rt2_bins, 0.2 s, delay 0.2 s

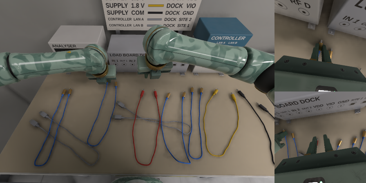R 512 -53 100, 40 3 -92, 8 -100 0, 22. L 554 144 21, 40 2 -92, 2 -100 -1, 11. Base. Head 0 54. Camera 153 0 472, 59 0 -80, 0 -100 0

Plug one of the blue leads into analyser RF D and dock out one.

0 128 150 126 128 128 129 203 128 151 147 128 128 128 254 128 128 128 128 128
